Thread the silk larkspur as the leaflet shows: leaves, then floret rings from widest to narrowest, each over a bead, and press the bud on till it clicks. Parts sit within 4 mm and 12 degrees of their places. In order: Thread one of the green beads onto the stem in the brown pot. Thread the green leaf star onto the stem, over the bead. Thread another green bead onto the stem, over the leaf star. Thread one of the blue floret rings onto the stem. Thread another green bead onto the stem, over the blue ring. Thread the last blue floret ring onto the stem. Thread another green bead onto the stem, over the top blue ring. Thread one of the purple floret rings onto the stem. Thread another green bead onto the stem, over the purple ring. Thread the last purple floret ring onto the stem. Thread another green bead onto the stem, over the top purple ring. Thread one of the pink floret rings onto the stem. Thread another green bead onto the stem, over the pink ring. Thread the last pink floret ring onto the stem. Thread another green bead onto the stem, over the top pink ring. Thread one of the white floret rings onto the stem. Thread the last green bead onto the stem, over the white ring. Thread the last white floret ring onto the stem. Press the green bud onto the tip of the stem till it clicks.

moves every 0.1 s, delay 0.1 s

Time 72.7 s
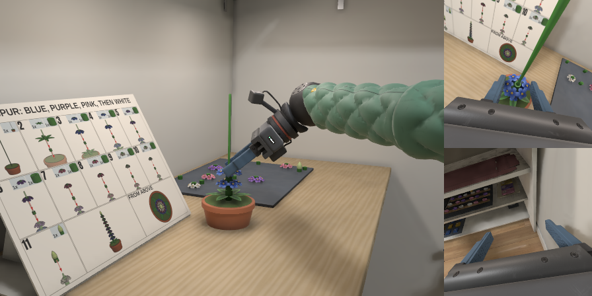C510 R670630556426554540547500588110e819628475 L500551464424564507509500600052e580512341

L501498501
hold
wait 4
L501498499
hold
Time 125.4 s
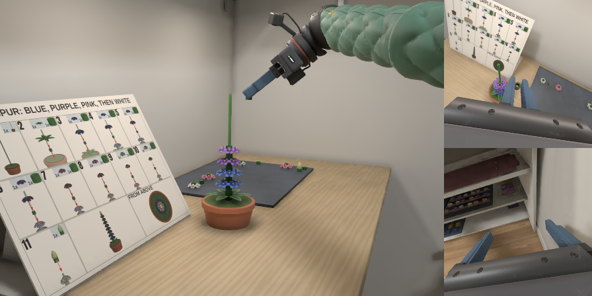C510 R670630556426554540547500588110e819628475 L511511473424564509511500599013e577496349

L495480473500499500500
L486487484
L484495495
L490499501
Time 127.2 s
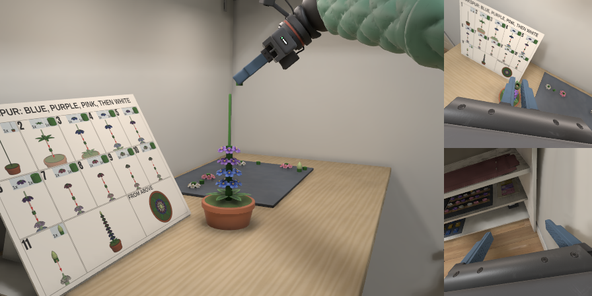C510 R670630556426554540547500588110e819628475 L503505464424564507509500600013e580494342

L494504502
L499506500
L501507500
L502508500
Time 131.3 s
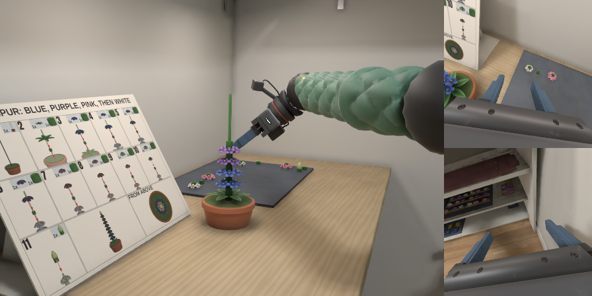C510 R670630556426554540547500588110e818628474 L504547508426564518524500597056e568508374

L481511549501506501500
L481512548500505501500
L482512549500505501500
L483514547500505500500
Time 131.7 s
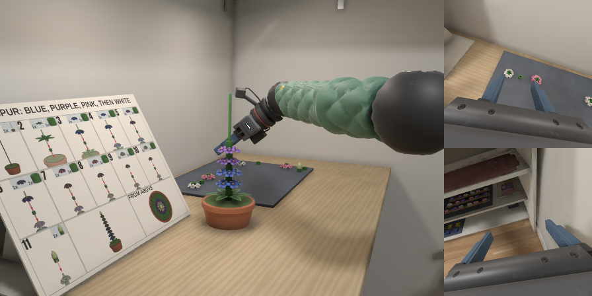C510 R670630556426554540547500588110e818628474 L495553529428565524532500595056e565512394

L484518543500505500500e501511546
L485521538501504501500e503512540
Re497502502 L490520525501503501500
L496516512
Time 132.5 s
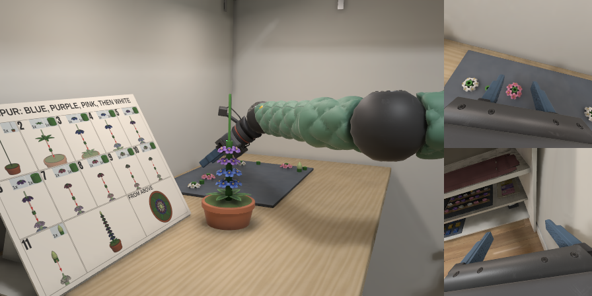C510 R670630556426554540547500588110e819628474 L486566550430564530539500592056e566519415

hold
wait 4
L500507500
L500516500
L500520500
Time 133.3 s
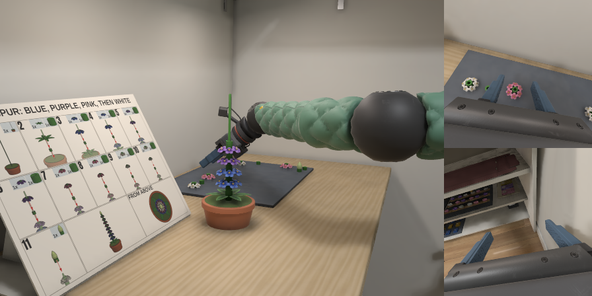C510 R670630556426554540547500588110e819628474 L486567550430564530539500592056e566520415

L500517500e501508507
L501510500
L501503500
hold
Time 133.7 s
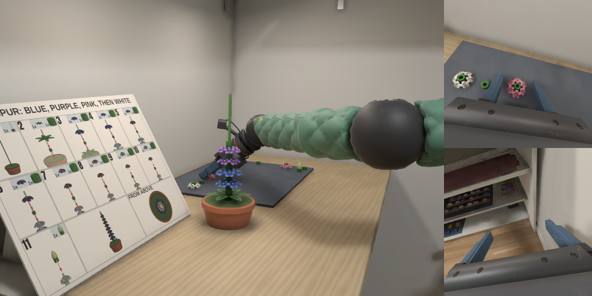C510 R670630556426554540547500588110e819628474 L486575550430564530539500592056e566523416

L501499499500499500479
hold
hold
hold
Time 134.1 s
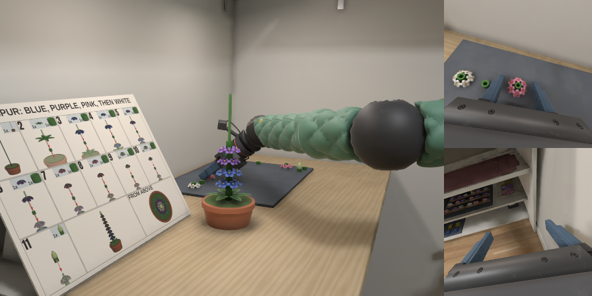C510 R670630556426554540547500588110e819628474 L486575550429564529538500592049e566523416

hold
hold
L501496500500500500495
L501489500
L502478500
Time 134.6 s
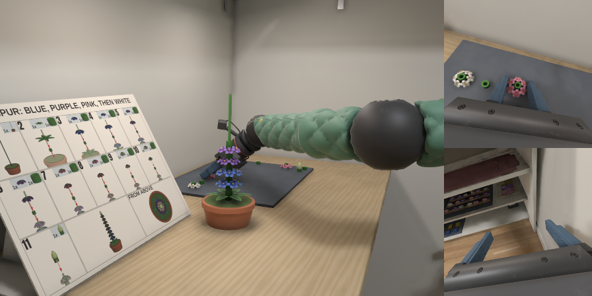C510 R670630556426554540547500588110e819628474 L486575550429564529538500592040e566523416

L503466497
L505457491499498500500
L509455480499496500500
L513459471500496500500
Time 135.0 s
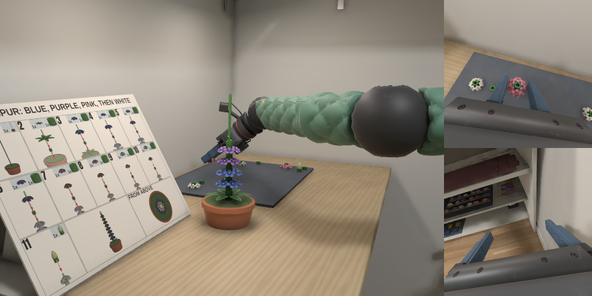C510 R670630556426554540547500588110e819628474 L487561547429564528536500593040e565517413

L516465463500496500500
L517471461500496500500e500484465
L518473459500496500500e501486464
L518473458500495500500
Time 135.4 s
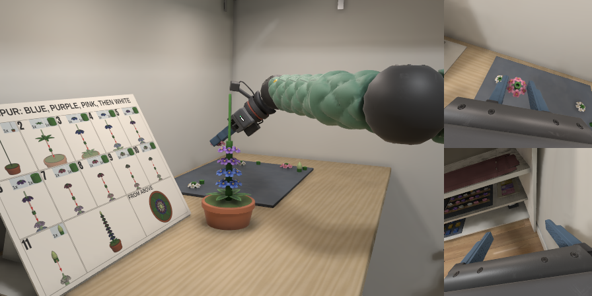C510 R670630556426554540547500588110e819628474 L493548534427564524532500595040e565509399

L519473457499495500500
L518473458499496500500
L518473459500496499500
L519474458500495499500
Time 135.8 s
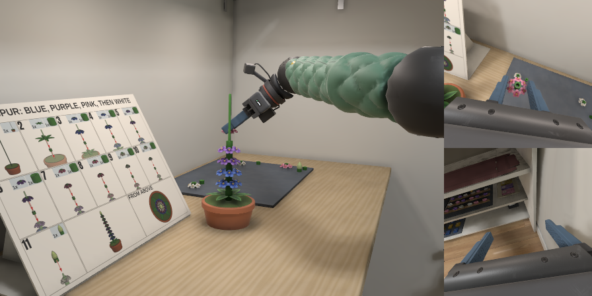C510 R670630556426554540547500588110e819628474 L501535514425564519525500597040e567504382

L519473459500495500500
L518473458499496500500e509488467
L518473458499496500500
L519472457500495500500
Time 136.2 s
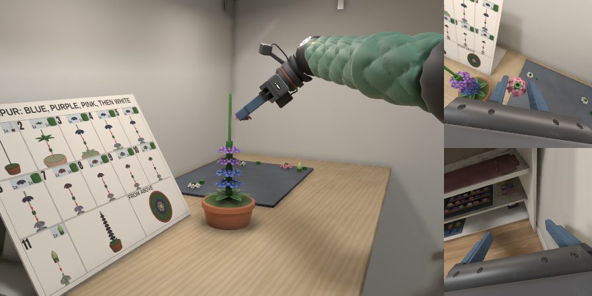C510 R670630556426554540547500588110e819628475 L509525496424564514519500598040e570500367

L519474458500495499500
L518472457500496499500
L515472457499496500500
L511472457499496500500
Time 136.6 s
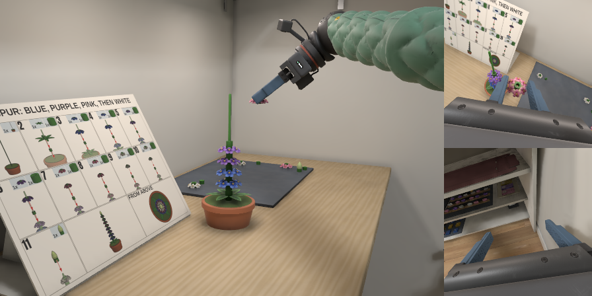C510 R670630556426554540547500588110e819628475 L516514478424564510513500599040e576496351

L500475463500497500500e513494475
L489481472e510497481
L483489485e504499493
L483496496e500500500
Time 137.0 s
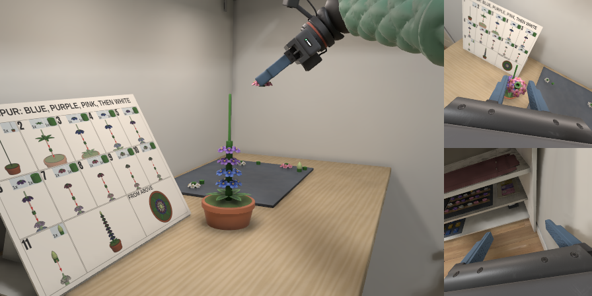C510 R670630556426554540547500588110e819628475 L515505463424564507510500600040e582494340

L490498501e498501504
hold
L502497500
hold
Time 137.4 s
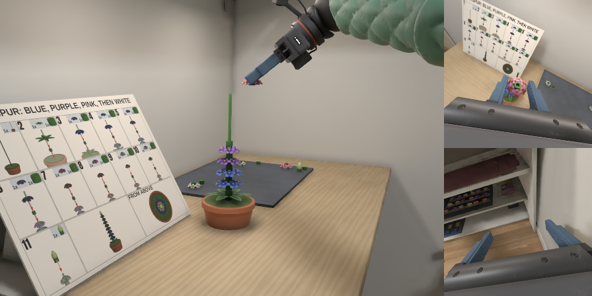C510 R670630556426554540547500588110e819628475 L511505463424564507509500600040e582494340

hold
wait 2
L502498502
hold
hold
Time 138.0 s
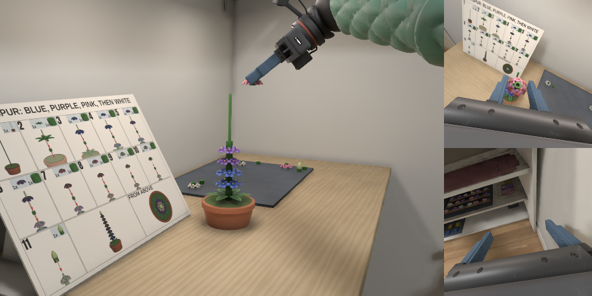C510 R670630556426554540547500588110e819628475 L511505463424564507509500600040e582494340

hold
L495498501
L488498501
L482499502
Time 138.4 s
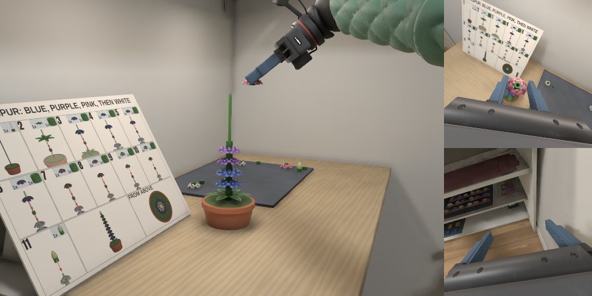C510 R670630556426554540547500588110e819628475 L510505463424564507509500600040e581494340

L479500502
L482501502
L487502502
L495504501
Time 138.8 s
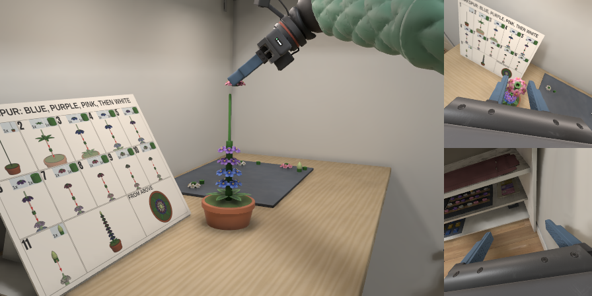C510 R670630556426554540547500588110e819628475 L501505464424564507509500600040e580495343

L500506501
L502507500
L501508500
L501512501
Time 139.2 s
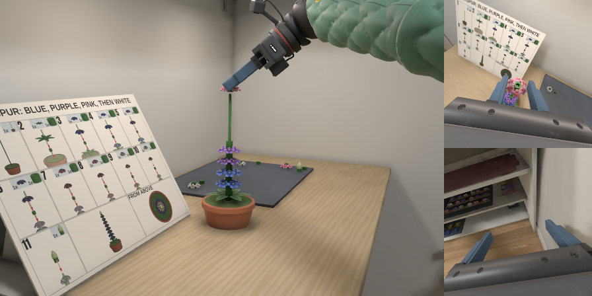C510 R670630556426554540547500588110e819628475 L500508464424564507509500600040e580496343

L501518501e500504499
L501525500e500506499
L502530500e500513497
L502533500e499516499
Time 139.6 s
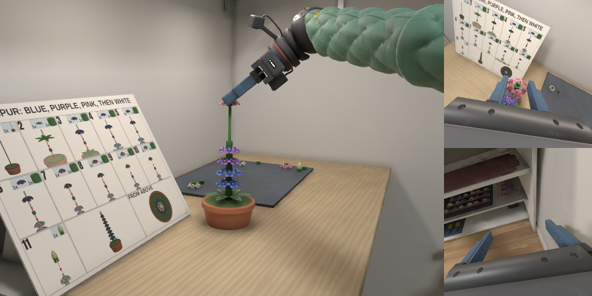C510 R670630556426554540547500588110e819628475 L499517464424564507509500600040e580498342

L501531500e499513500
L501524500
L502517500
L502508500
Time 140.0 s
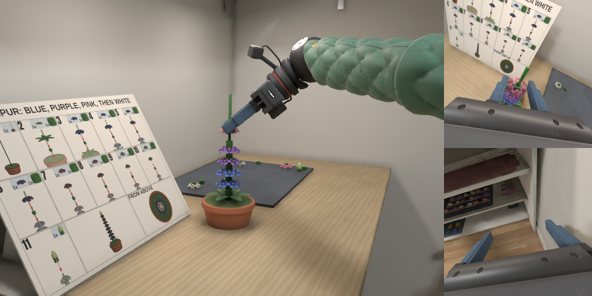C510 R670630556426554540547500588110e819628475 L499530464424564507509500600040e580503341

L501503500500500500516
L501500501
hold
hold
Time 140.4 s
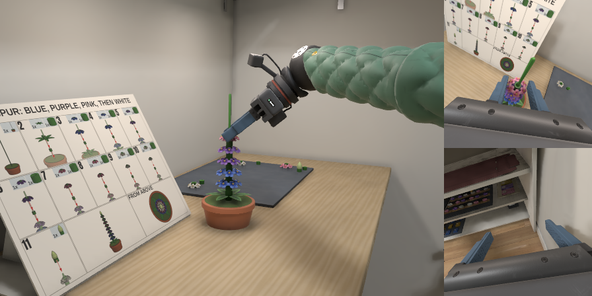C510 R670630556426554540547500588110e819628475 L499533464424564507510500600047e580504341

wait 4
L502497499
hold
hold
hold
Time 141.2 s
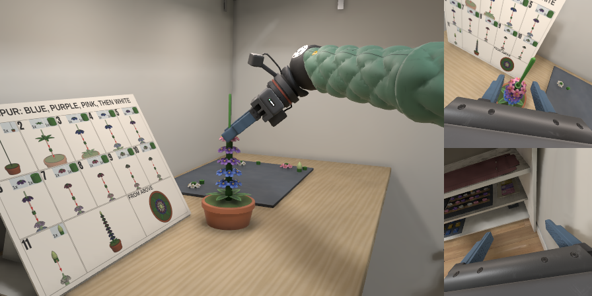C510 R670630556426554540547500588110e819628475 L500533464424564507509500600056e580504341

L511498500
L522499500
L532499503
L537501511
